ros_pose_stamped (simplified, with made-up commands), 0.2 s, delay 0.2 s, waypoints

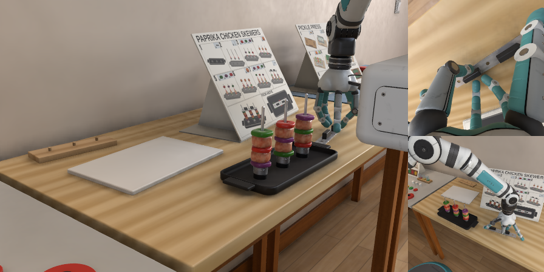R 474 -501 27, 0 0 -100, 99 14 0, 24, tips 0 -20 146, 111 -36 131, 11 16 147, -11 17 146, -108 -35 134. Base. Camera 17 628 334, 61 -74 -29, -77 -63 0
pose: {position: {x: 0.4740, y: -0.5008, z: 0.0270}, orientation: {x: -0.656, y: -0.755, z: -0.002, w: 0.000}}
gripper: {position: 0.0236}
thumb: {thumb_x: 0.0000, thumb_y: -0.0198, thumb_z: 0.1463}
index: {index_x: 0.1110, index_y: -0.0356, index_z: 0.1310}
middle: {middle_x: 0.0115, middle_y: 0.0159, middle_z: 0.1466}
ring: {ring_x: -0.0113, ring_y: 0.0165, ring_z: 0.1462}
little: {little_x: -0.1078, little_y: -0.0354, little_z: 0.1336}
base: {forward: 0.0000, left: 0.0000, turn_left: 0.000}

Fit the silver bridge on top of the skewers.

pose: {position: {x: 0.4739, y: -0.5003, z: 0.0227}, orientation: {x: -0.658, y: -0.753, z: -0.002, w: 0.000}}
gripper: {position: 0.0244}
thumb: {thumb_x: 0.0000, thumb_y: -0.0197, thumb_z: 0.1463}
index: {index_x: 0.1137, index_y: -0.0366, index_z: 0.1281}
middle: {middle_x: 0.0120, middle_y: 0.0167, middle_z: 0.1468}
ring: {ring_x: -0.0120, ring_y: 0.0163, ring_z: 0.1471}
little: {little_x: -0.1119, little_y: -0.0364, little_z: 0.1296}
base: {forward: -0.0002, left: 0.0001, turn_left: 0.000}
